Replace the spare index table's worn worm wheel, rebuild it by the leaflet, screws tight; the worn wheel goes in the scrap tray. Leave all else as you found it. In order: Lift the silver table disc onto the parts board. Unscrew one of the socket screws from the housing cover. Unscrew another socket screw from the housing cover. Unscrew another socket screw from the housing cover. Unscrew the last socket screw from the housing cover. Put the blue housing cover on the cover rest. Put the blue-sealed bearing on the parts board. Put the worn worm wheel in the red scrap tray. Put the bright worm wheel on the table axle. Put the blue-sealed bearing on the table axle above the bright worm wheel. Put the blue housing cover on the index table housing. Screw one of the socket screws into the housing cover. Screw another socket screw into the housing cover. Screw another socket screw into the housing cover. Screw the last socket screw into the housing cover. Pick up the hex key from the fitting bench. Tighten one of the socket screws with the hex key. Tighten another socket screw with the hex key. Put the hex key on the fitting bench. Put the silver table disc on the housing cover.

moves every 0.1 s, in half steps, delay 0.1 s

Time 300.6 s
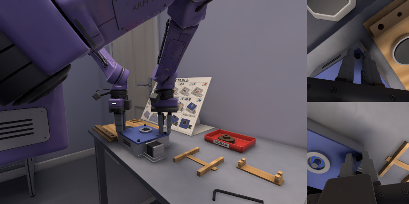C508 R509549393500600500599500484019e517454320 L464549403500600500505500600017e411446448

R500500500500350500500e532554479 L500498500500350500500e504444430
R500500500502350499500 L500498500500350500500
R500500500502350499500e525552483 L500498500500350500500e503454424
R500500500500348500500 L498500501500350500500
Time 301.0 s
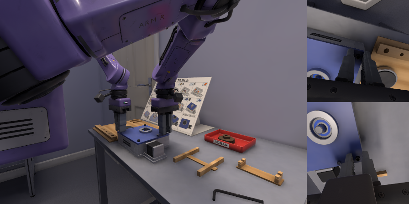C508 R509549393500600500575500566019e522463317 L464549403500600500426500567017e412436436

R499500498499348498500e519550488 L500500500500350500500e506464416
R502500499500350500500 L500500500500350500500
R500500500500350500500e516550487 L500500500500350500500e506474416
R500500500500350500500 L500500500500350500500
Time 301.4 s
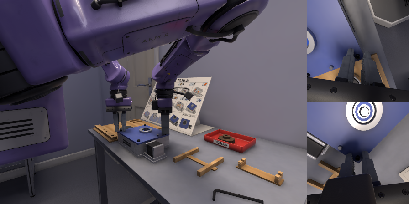C508 R509549393500600500496500600019e525471314 L464549403500600500401500485017e413429421

R500500500502366499481 L500500500500366500482
R500502500502448499500e504516495 L501500502500448500500e502494474
R500500500500542500500 L500500500500542500500
R500502500500614500500e492470506 L500500500500616500500e496514570
